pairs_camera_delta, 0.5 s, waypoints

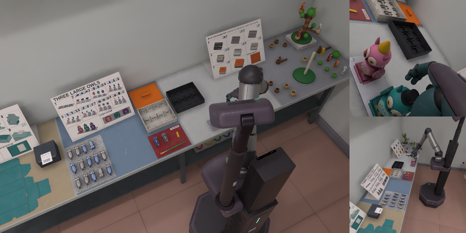R 365 -74 1759, 4 58 82, -86 -39 32, 75, tips 15 2 125, 24 92 125, 6 91 125, -10 40 66, -21 39 60. Base. Camera 1526, -5 -58 -81

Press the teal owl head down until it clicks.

position x=+1 y=+8 z=+11 rotation rx=+0.3 ry=+0.0 rz=+0.0 grip=-1 thumb thumb_x=+0 thumb_y=+1 thumb_z=+0 index index_x=+0 index_y=+0 index_z=+0 middle middle_x=+0 middle_y=+0 middle_z=+0 ring ring_x=+0 ring_y=+0 ring_z=+0 little little_x=+0 little_y=+0 little_z=+0 | base forward=+0 left=+0 turn_left=+0.0
